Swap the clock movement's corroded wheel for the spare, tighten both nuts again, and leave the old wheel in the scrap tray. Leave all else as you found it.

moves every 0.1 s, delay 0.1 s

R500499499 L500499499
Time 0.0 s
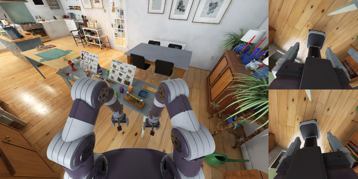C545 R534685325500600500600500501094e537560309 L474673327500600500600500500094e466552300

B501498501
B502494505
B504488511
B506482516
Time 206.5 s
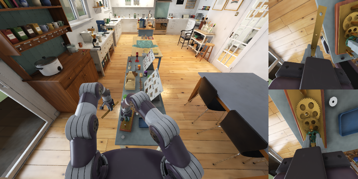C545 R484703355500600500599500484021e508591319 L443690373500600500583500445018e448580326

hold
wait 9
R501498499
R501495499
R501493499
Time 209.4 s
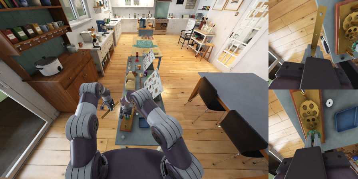C545 R484693355500600500599500484011e510583317 L443690373500600500583500445018e448580326

R501493499
R501493499
R501493499
R501493499
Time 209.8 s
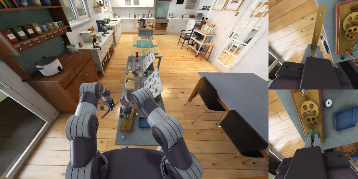C545 R484691355500600500599500484011e510581316 L443690373500600500583500445018e448580326

R501493499
R501493499
R500493499
R500493499
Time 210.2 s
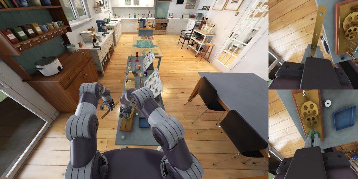C545 R484689355500600500599500484011e510580316 L443690373500600500583500445018e448580326

R501493499
R501495498
R501497498
hold
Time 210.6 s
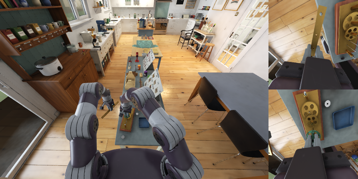C545 R484686355500600500599500484011e511578315 L443690373500600500583500445018e448580326

hold
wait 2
R507499499
R513498498
R521498497
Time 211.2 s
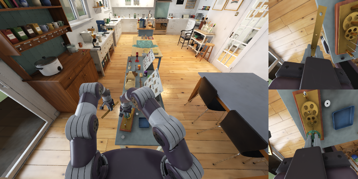C545 R484686355500600500599500484011e511578315 L443690373500600500583500445018e448580326

R528499496
R534500495
R537500496
R540502496
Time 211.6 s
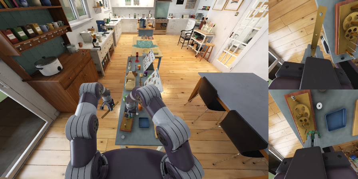C545 R495686354499600500599501484011e517574315 L443690373500600500583500445018e448580326

R541505496
R541511496
R538515496
R532519496
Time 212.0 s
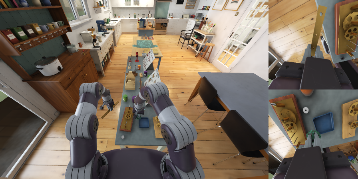C545 R512689353499600500599501484011e526573317 L443690373500600500583500445018e448580326

R525521497
R517524496
R511525497
R506521498
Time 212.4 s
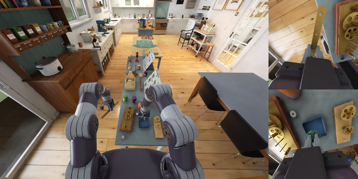C545 R522698352500600499599500484011e531578322 L443690373500600500583500445018e447580326

R503515498
R501507498
R500502499
R500499499
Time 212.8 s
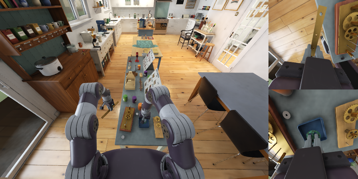C544 R522705350500600499599500483011e528583323 L441690372500600500583500444018e445580326

hold
hold
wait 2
R500501499
R500502499
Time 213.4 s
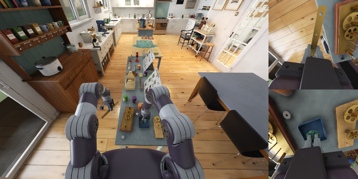C545 R524705351500600500599500484011e531584324 L443690373500600500583500445018e448580326

R500502499
R501502499
R501502499
R500501499
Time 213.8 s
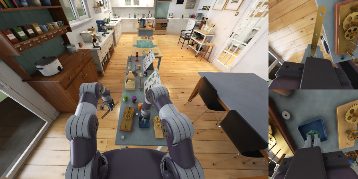C545 R524707351500600500599500484011e531585325 L443690373500600500583500445018e448580326

R500501499
R501502499
R501502499
R500502498
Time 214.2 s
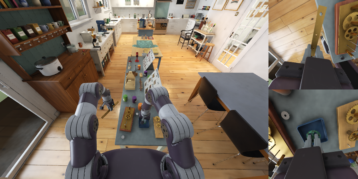C545 R524708351500600500599500484011e531586325 L443690373500600500583500445018e448580326

R500501498
R501501499
R501502499
R500502499
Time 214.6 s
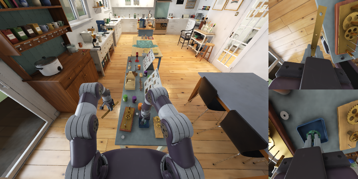C545 R524709351500600500599500484011e531587325 L443690373500600500583500445018e448580326

R500502499
R500499499
hold
hold
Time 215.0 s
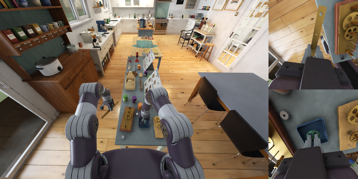C545 R524709352500600500599500484011e531587326 L443690373500600500583500445018e447580327

R501499499
hold
hold
R500499499500500500514
R500499499500500500512
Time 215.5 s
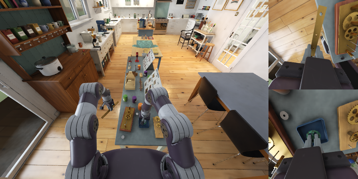C545 R524709351500600500599500484011e531587325 L443690373500600500583500445018e448580326

hold
hold
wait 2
R501495499
R501490499
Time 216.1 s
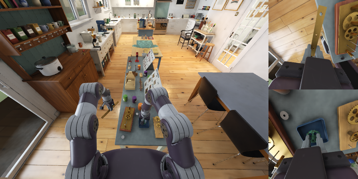C545 R524709351500600500599500484023e531587325 L443690373500600500583500445018e448580326

R501484499
R501480499
R505481500
R510483501
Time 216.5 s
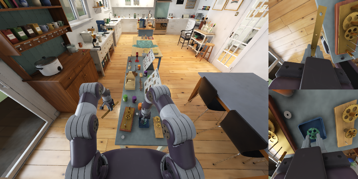C545 R524702351500600500599500484023e531582323 L443690373500600500583500445018e448580326

R520486503
R528488505
R532492506
R532495506
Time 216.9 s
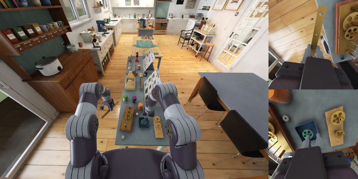C545 R533697353499600500599500484023e537577322 L443690373500600500583500445018e448580326

R531497505
R529498504
R529500504
R528501505
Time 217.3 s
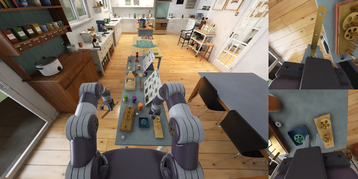C545 R546696356499600500599501484023e546577323 L443690373500600500583500445018e447580326

R526502505
R522502504
R517501503
R511500502
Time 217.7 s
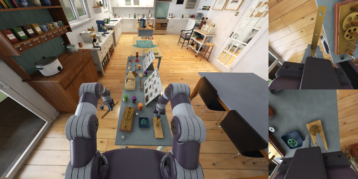C545 R556697358499600499599501484023e553579324 L443690373500600500583500445018e447580326

R505500500
hold
R500499499
hold
hold
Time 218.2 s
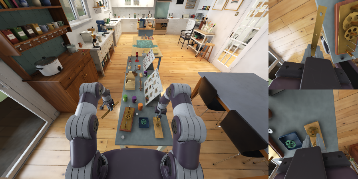C545 R558698359500600499599500484023e555579324 L443690373500600500583500445018e447580326

hold
hold
R499499499
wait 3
R500502499
R500505499500500500503
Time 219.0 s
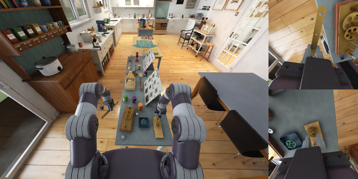C545 R558697359500600500599500484023e555579324 L443690373500600500583500445018e447580326

R500510499
R500514499501500500495
R500515498
R500514498500500500500
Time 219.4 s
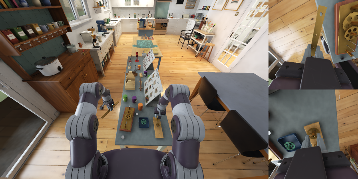C545 R558702359500600500599500484022e555583326 L443690373500600500583500445018e447580326

R500511499
R500508499
hold
hold
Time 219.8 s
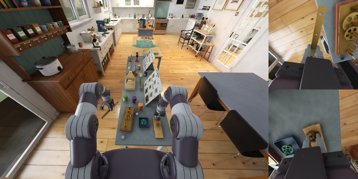C545 R558707359500600499599500484021e555587328 L443690373500600500583500445018e447580326

R500499499
hold
R500499499500500500485
hold
hold
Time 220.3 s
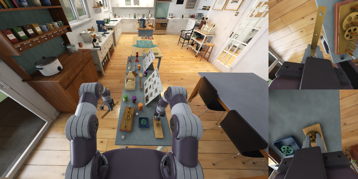C545 R558707359500600500599500484013e555587328 L443690373500600500583500445018e447580326

hold
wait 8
R500498499
R500496499
R500494499
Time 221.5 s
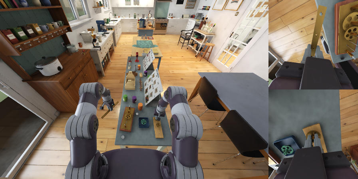C545 R558707359500600499599500484011e555587328 L443690373500600500583500445018e447580326

R500494499
R500494499
R500494499
R500493499
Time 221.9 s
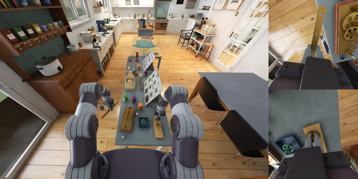C545 R558705359500600500599500484011e555585327 L443690373500600500583500445018e447580326

R500493499
R500494499
R500494499
R500494499
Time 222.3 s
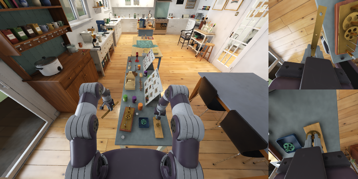C545 R558703359500600500599500484011e555584326 L443690373500600500583500445018e447580326

R500494499
R500495499
hold
hold
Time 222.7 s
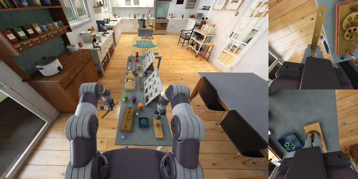C545 R558701359500600500599500484011e555582326 L443690373500600500583500445018e447580326

hold
R498493499
R494487498
R488480498500501500500
R482476497500502500500
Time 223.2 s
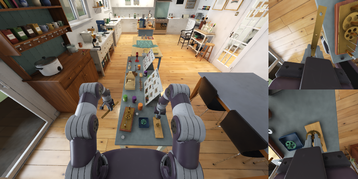C544 R554698357500600500599500483011e551579323 L440690372500600500583500444018e445580326

R476478497500502500500
R471483498500502500500
R467487498500502500500
R464489497500503501500
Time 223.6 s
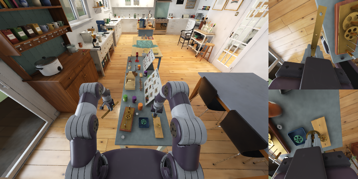C545 R547690358501600500598499481011e547573321 L443690373500600500583500445018e447580326

R462491496500503501500
R460492495500503501500
R457492496
R456494496500502501500
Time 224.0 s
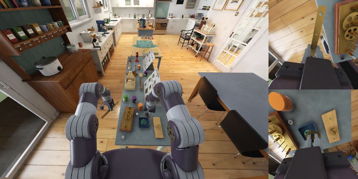C545 R531686357500600500597500477011e537571319 L443690373500600500583500445018e447580326

R455495497500503501500
R456496497500503501500
R458497497
R459499497500502500500
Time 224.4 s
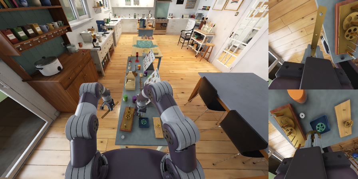C545 R512684356500600500596500473011e527571316 L443690373500600500583500445018e448580326

R459500498
R460501498500502501500
R463502498
R468502499
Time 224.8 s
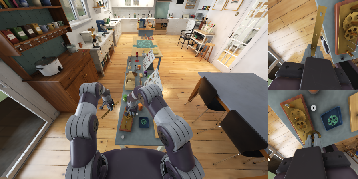C545 R495684355501600500596499471011e517574315 L443690373500600500583500445018e448580326

R476502499
R485502499500501501500
R493500499
hold
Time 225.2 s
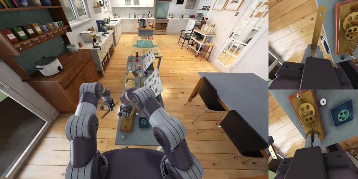C545 R484686355500600500595500470011e511578315 L443690373500600500583500445018e448580326

R501499499
hold
hold
hold
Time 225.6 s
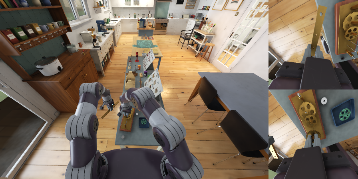C545 R483686355500600500595500470011e511578315 L443690373500600500583500445018e448580326

hold
R502498499
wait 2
R501499499
hold
R501500499
R501501499
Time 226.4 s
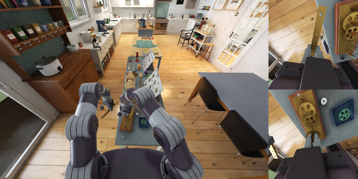C545 R484686355500600500595500470011e511578315 L443690373500600500583500445018e448580326

R501502499
R501502499
R501502499
R501503499
